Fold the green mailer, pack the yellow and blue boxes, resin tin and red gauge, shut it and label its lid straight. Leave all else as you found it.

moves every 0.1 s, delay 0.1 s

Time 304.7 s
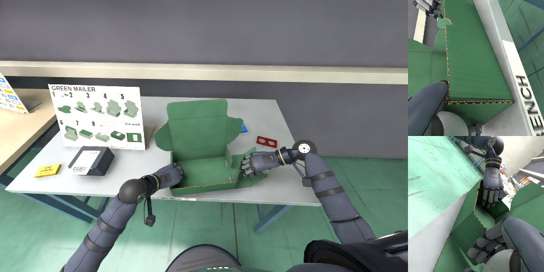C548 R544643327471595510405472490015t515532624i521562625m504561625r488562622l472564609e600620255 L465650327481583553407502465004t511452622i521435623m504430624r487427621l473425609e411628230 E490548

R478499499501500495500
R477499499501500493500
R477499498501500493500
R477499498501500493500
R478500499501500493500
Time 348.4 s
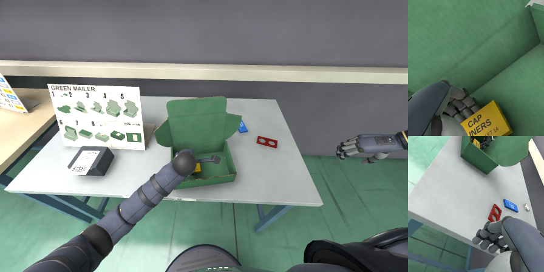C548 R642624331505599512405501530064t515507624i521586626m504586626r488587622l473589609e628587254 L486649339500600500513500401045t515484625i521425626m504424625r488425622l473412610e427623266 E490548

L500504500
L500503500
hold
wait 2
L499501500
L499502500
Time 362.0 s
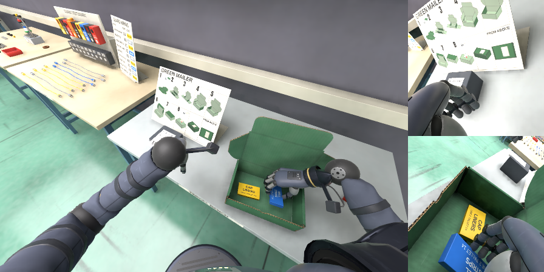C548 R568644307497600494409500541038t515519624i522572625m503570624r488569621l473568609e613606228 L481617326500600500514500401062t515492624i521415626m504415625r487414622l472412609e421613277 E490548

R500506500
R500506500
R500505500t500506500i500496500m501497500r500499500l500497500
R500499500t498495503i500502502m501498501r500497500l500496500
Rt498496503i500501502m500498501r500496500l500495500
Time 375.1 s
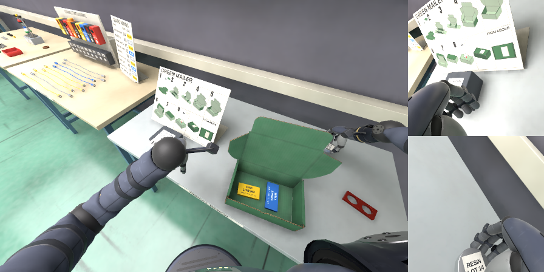C548 R642637357498600498497502600034t516522623i521569625m504573625r488570621l473572609e635552263 L481617326500600500514500401062t515492624i521415626m504415625r487414622l472412609e421613277 E490548

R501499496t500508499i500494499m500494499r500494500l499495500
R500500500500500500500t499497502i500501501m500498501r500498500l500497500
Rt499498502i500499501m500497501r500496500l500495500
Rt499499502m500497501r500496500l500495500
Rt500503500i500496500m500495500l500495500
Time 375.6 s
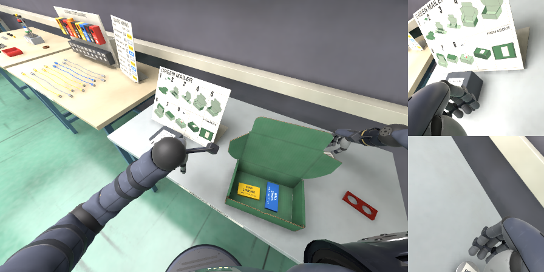C548 R643637355498600498495501600024t515527624i521564625m504567625r488565621l472566609e635551263 L481617326500600500514500401062t515492624i521415626m504415625r487414622l472412609e421613277 E490548

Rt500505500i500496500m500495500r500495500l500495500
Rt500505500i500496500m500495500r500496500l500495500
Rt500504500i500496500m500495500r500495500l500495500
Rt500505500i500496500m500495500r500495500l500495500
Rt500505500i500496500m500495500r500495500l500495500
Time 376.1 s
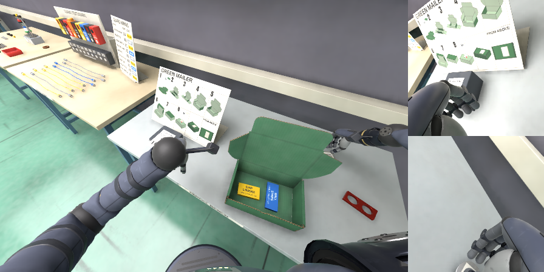C548 R643637355498600498495501600010t515533624i521558625m504559625r488557621l472558609e635551263 L481617326500600500514500401062t515492624i521415626m504415625r487414622l472412609e421613277 E490548

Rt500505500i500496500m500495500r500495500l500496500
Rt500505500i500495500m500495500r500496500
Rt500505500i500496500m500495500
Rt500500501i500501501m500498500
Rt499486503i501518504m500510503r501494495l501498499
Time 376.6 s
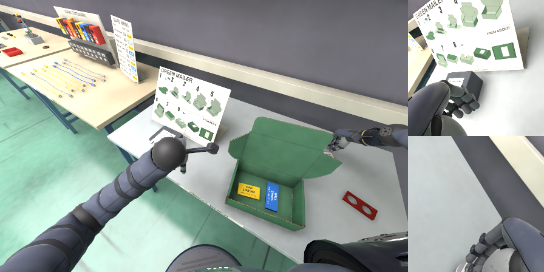C548 R643637355498600498495501600000t515540625i521553626m504551626r488551622l472553609e635551263 L481617326500600500514500401062t515492624i521415626m504415625r487414622l472412609e421613277 E490548

Rt499468502i502533503m500525504r503484479l507489490
Rt500456498i502544498m502543501r503485458l510482471
Rt501466497i501530496m502539498r501495457l505488459
Rt501478496m502525497r499506471l500499465
Rt500490497i501510497m501514497r499505488
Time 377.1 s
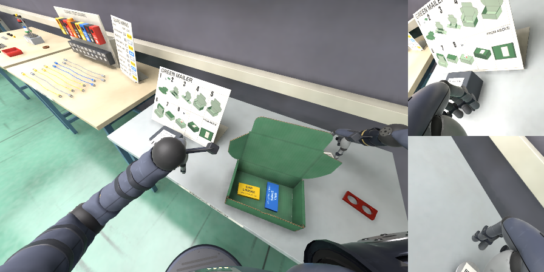C548 R643637355498600498495501600087t515495625i523597627m505597628r491536574l480535572e635551263 L481617326500600500514500401062t515492624i521415626m504415625r487414622l472412609e421613277 E490548

hold
Rr500500498l500501497
Rr500501499
Rl500500499
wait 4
Re501504498 Le499500500
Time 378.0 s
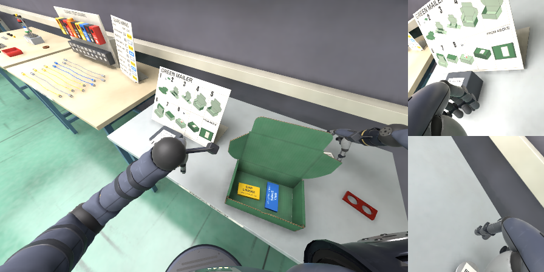C548 R643637355498600498495501600096t515488623i524604625m506606625r490540566l479539560e635551263 L481617326500600500514500401062t515492624i521415626m504415625r487414622l472412609e421613277 E490548

hold
hold
hold
hold
hold
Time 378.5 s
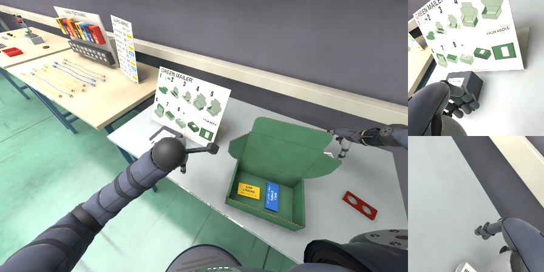C548 R643637355498600498495501600096t515488623i524604625m506606625r490540566l479539560e635552262 L481617326500600500514500401062t515492624i521415626m504415625r487414622l472412609e421613277 E490548

Re500504498 Le500499500
hold
hold
hold
hold
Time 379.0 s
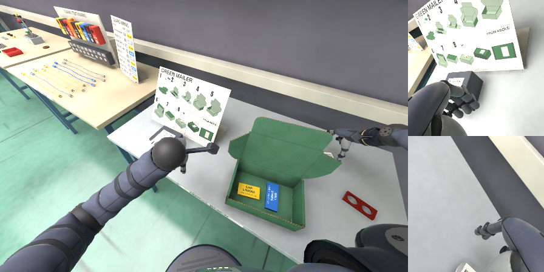C548 R643637355498600499495501600096t515488623i524604625m506606625r490540566l479539560e635553262 L481617326500600500514500401062t515492624i521415626m504415625r487414622l472412609e421613277 E490548

hold
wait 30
R498499502500499500500
R496498505500498499500
R494496508501497499500
R492495511501495499500
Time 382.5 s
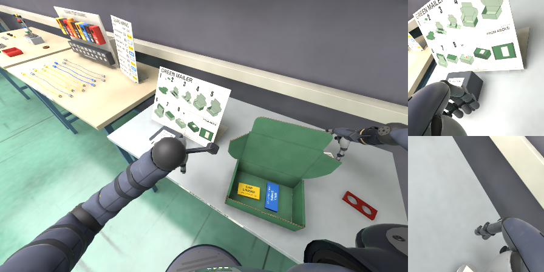C548 R641636357499600499492501600096t515488623i524604625m506606625r490540566l479539560e635554263 L481617326500600500514500401062t515492624i521415626m504415625r487414622l472412609e421613277 E490548

R489494514501494499500
R487494516501493499500
R488493516501493498500
R487493516501493498500e496511509
R487493515502493498500e496515507
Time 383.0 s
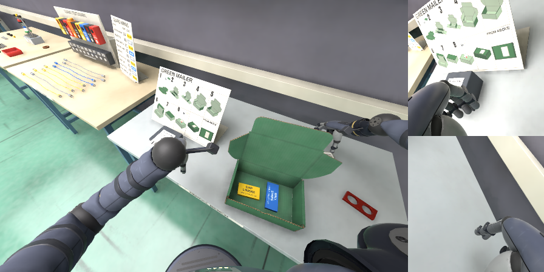C548 R634632366502600501478499598096t515488623i524604625m506606625r490540566l479539560e633557268 L481617326500600500514500401062t515492624i521415626m504415625r487414622l472412609e421613278 E490548

R489495513501493499500e496519506
R492495511501494499500e496519505
R494495510502495499500e496519504
R498496507501496499500e495519503
R502498503501497500500e495519501
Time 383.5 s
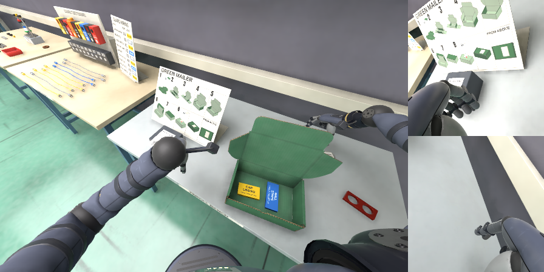C548 R631630371503600503469498595096t515488623i524604625m506606625r490540566l479539560e631568270 L481617326500600500514500401062t515492624i521415626m504415625r487414622l472412609e421613277 E490548

R505500500500498500500e495520499
R509502496500499500500e496520497
R512504493e496520495
R515506489499501500500e496518494
R517506486498502501500e496517493
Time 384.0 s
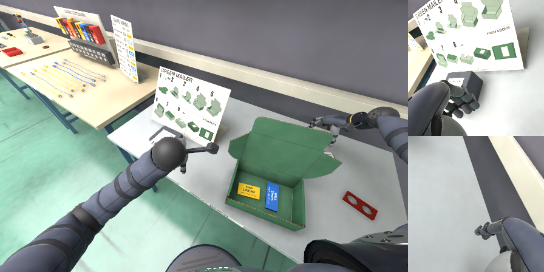C548 R637632368503600503468498595096t515488623i524604625m506606625r490540566l479539560e628579268 L481617326500600500514500401062t515492624i521415626m504415625r487414622l472412609e421613277 E490548

R518507485498502501500e496516493
R517508484498502501500e496514492
R516507483498503501500e497511492
R515506484498503500500e498509492
R512506486498502500500e498508494
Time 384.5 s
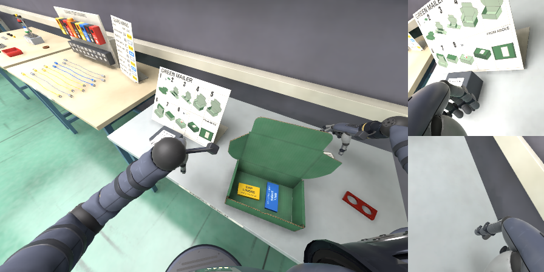C548 R646636359501600500473501596096t515488623i524604625m506606625r490540566l479539560e627586264 L481617326500600500514500401062t515492624i521415626m504415625r487414622l472412609e421613277 E490548

R509505489e499506496
R506503493499501500500e499503497
R503501496
R501500499
R500500500
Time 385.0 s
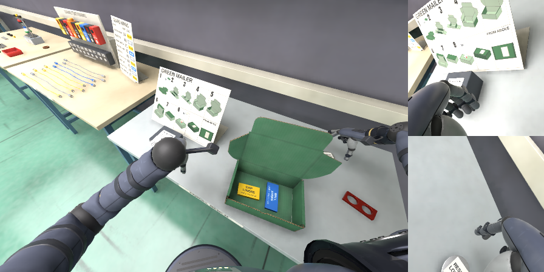C548 R649637356501600498474502597096t515488623i524604625m506606625r490540566l479539560e626588262 L481617326500600500514500401062t515492624i521415626m504415625r487414622l472412609e421613277 E490548

hold
hold
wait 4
R499513500t500511502i500494501m500494500
R499526499i500488501m500488500
R500528499t500509501m500488500
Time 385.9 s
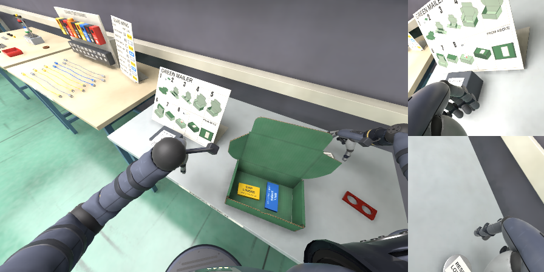C548 R649643356501600498474502597087t515496624i524596627m506600625r490540566l479539560e625590263 L481617326500600500514500401062t515492624i521415626m504415625r487414622l472412609e421613277 E490548

R500522500t500505500i500496498m500495500
R500515500m500497500
R500510500t500504501i500502500m500497500
Rt500501500i500501500m500498500
R500501500i500499500
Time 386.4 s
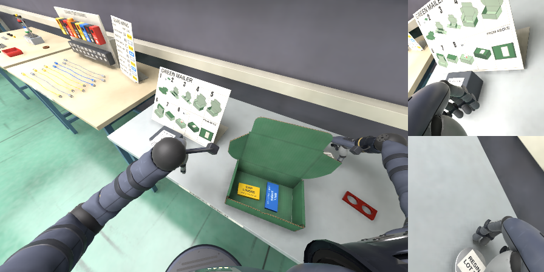C548 R649651356501600498474502597075t515502625i524593626m506592625r490540566l479539560e622593264 L481617326500600500514500401062t515492624i521415626m504415625r487414622l472412609e421613277 E490548

Ri500499500
Rt500499500
hold
R500501500
R500503500
R500504500
R500503500
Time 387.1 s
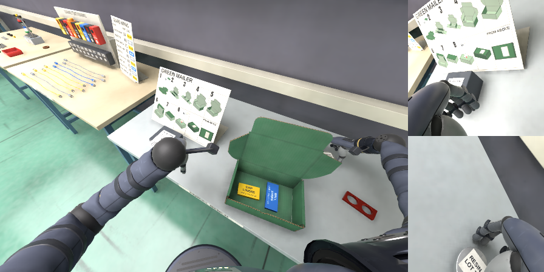C548 R649652356501600498474502597076t515501624i524592626m506592625r490540566l479539560e622594265 L481617326500600500514500401062t515492624i521415626m504415625r487414622l472412609e421613277 E490548

hold
R500500500
Rm500501500
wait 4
Rt500504500i500496500m500495500
hold
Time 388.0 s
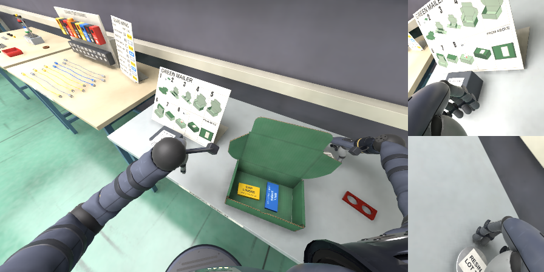C548 R649652356501600498474502597075t515502625i524591626m506592625r490540566l479539560e622594265 L481617326500600500514500401062t515492624i521415626m504415625r487414622l472412609e421613277 E490548

Rt500504500i500496500m500495500
Rt500504500i500496500m500495500
Rt500504500i500496500m500495500
Rt500504500i500496500m500495500
Rt500504500i500496500m500495500
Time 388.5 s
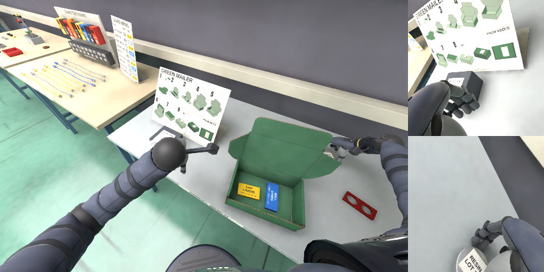C548 R649652356501600498474502597061t515508624i524585626m506583625r490540566l479539560e622594265 L481617326500600500514500401062t515492624i521415626m504415625r487414622l472412609e421613277 E490548

Rt500504500i500495500m500495500
Rt500504500i500495500m500495500
Rt500504500i500495500m500495500
Rt500499500i500495500m500501500
Ri500495500m500501500
Rt500503500i500499500m500499500
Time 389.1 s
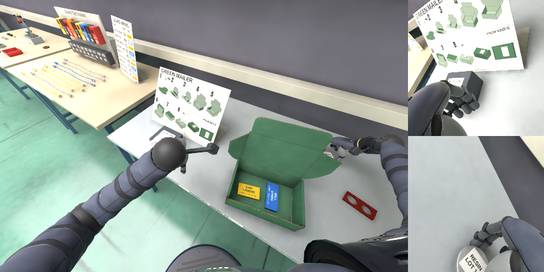C548 R649652356501600498474502597053t515510625i524577626m506579625r490540566l479539560e622594265 L481617326500600500514500401062t515492624i521415626m504415625r487414622l472412609e421613277 E490548

Rt500510499i500498499m500495499r500500498l500500499
Rt501515499i499496499m500493499r500500497l500500497
Rt501514499i499494499r500500497l501500497
Rt501514499i499493500m500492499r500500497
Ri500492499r500500497l501501498
Rr500500497l500500498
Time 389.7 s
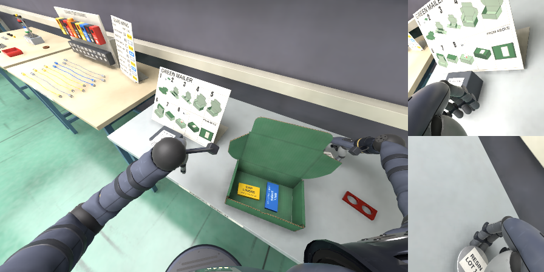C548 R649652356501600498474502597050t515513625i524577626m506578625r490540562l479539557e622594265 L481617326500600500514500401062t515492624i521415626m504415625r487414622l472412609e421613277 E490548

Rr500500497l500500498
Ri499494499m500493498r500500497l500500498
R499498499
R499494499r500501498l500501498
R500490498
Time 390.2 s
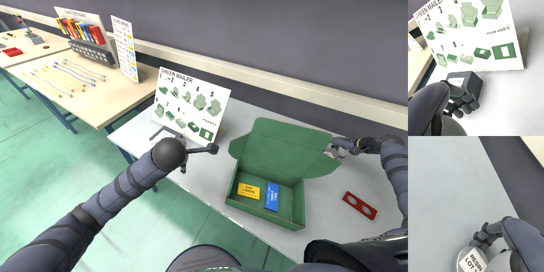C548 R648651356501600498474502597049t515512625i524576625m506577625r490540558l479540553e623594264 L481617326500600500514500401062t515492624i521415626m504415625r487414622l472412609e421613277 E490548

R500488493
R500489491r499501499l500501499
R500494494
hold
Rr500502499
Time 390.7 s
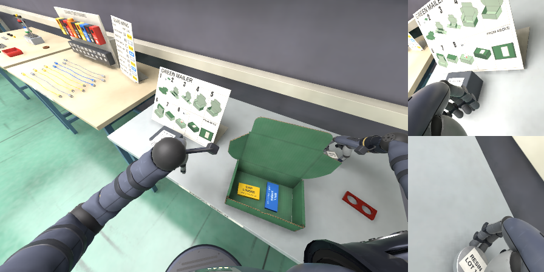C548 R649647353501600498474502597049t515512625i524576625m506577625r490541557l478541551e624592260 L481617326500600500514500401062t515492624i521415626m504415625r487414622l472412609e421613277 E490548

hold
R498499496500499500500
R496496487500496500500
R494494476500493500500
R491492465500491500500
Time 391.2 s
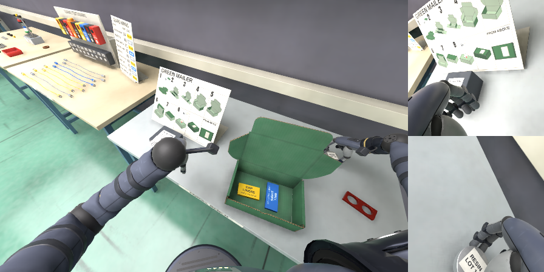C548 R648646349501600498470502595049t515512625i524576625m506577625r490543556l478541551e625592254 L481617326500600500514500401062t515492624i521415626m504415625r487414622l472412609e421613277 E490548

R489491458500489501500
R488491456499488501500
R488491457499487500500
R487491458500487500500
R486490458500487501500
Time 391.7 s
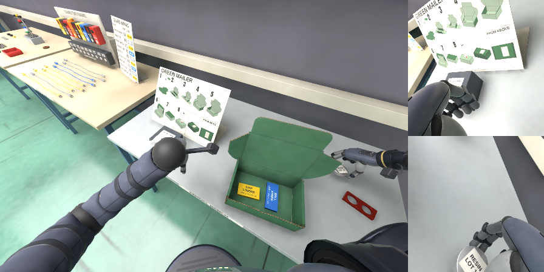C548 R641641327502600499450502587049t515512625i524576625m506577625r490543556l478541551e624594234 L481617326500600500514500401062t515492624i521415626m504415625r487414622l472412609e421613277 E490548

R483489459499487501500
R479489461499487500500
R477488462499487500500
R477488462499487501500
R477488463499487501500
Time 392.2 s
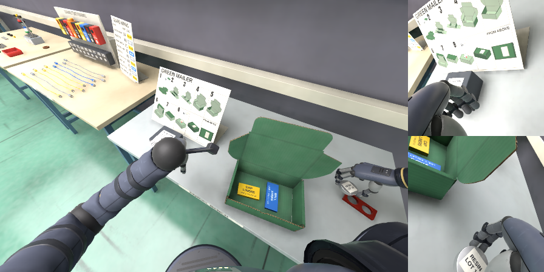C548 R631635305502600499431502572049t515512625i524576625m506577625r490543556l478541551e619594217 L481617326500600500514500401062t515492624i521415626m504415625r487414622l472412609e421613277 E490548

R476488466499487501500e491495474
R473489471500487501500e490497478
R467491480500488501500e486510488
R462493491499489501500e489514498
R458494500499490501500
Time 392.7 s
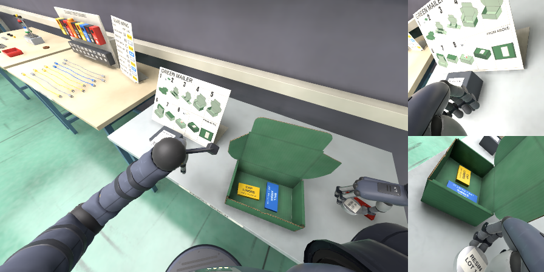C548 R616629291502600500416502555049t515512625i524576625m506577625r490543556l478541551e613597209 L481617326500600500514500401062t515492624i521415626m504415625r487414622l472412609e421613277 E490548

R456495505499490500500
R455496509500492500500
R456497512500494501500
R457498515
R457499518
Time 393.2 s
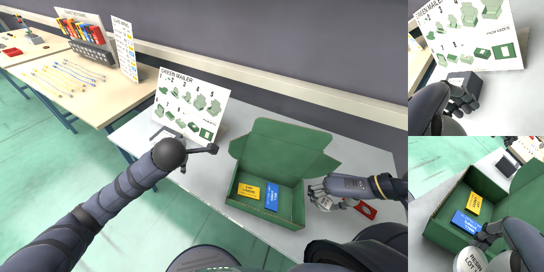C548 R592627295502600499409503541049t515512625i524576625m506577625r490543556l478541551e615598214 L481617326500600500514500401062t515492624i521415626m504415625r487414622l472412609e421613277 E490548

R458501519
R459502519
R463505518
R470512516
R480522513
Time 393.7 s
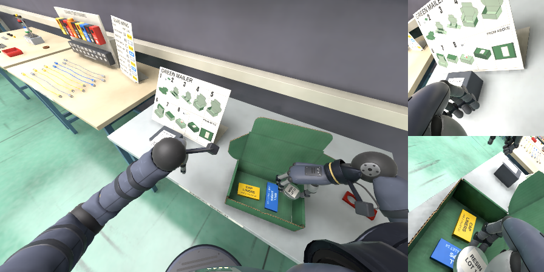C548 R571629305502600498409503541049t515512625i524576625m506577625r490543556l478541551e619600228 L481617326500600500514500401062t515492624i521415626m504415625r487414622l472412609e421613277 E490548

R490534509
R497538505
R500532501
R500521500
R500509500
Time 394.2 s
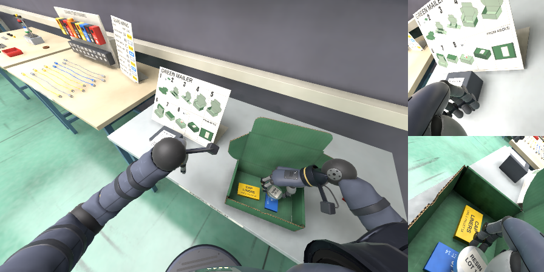C548 R567645308502600499409502541049t515512625i524576625m506577625r490543556l478541551e615604228 L481617326500600500514500401062t515492624i521415626m504415625r487414622l472412609e421613277 E490548

hold
hold
hold
R500501500
R500503500
R500505500
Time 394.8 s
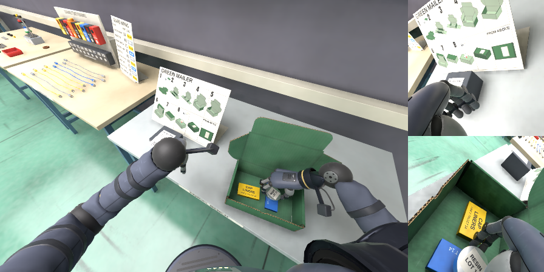C548 R567647308502600499409502542049t515512625i524576625m506577625r490543556l478541551e615604228 L481617326500600500514500401062t515492624i521415626m504415625r487414622l472412609e421613277 E490548

R500505500
R500504500
R500500500
hold
hold
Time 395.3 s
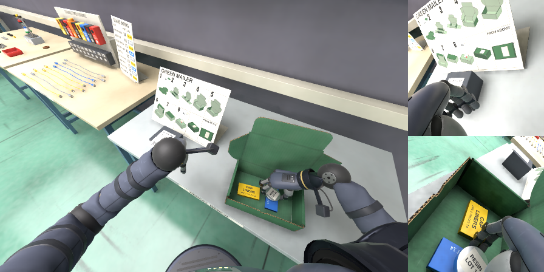C548 R567648308502600499409502542049t515512625i524576625m506577625r490543556l478541551e615605228 L481617326500600500514500401062t515492624i521415626m504415625r487414622l472412609e421613277 E490548

hold
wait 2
Rt500513498m500495499
Rt500506500i500498500m500498500
Rt500499500i500501500m500501500
Rt500498500i500502500m500501500
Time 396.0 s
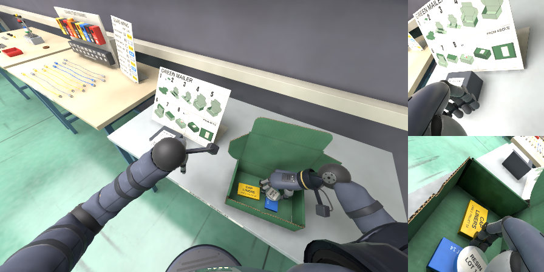C548 R567648308502600499409502542053t515511625i524578625m506578625r490543556l478541551e615605228 L481617326500600500514500401062t515492624i521415626m504415625r487414622l472412609e421613277 E490548

Rt500497500i500503500m500503500
Rt500496500i500504500m500504500
Rt500492500i500510500m500510500r500499502l500499502
Ri500511500m500511500r500499504l500499503
Rl501497504
Rr500498506l501499505
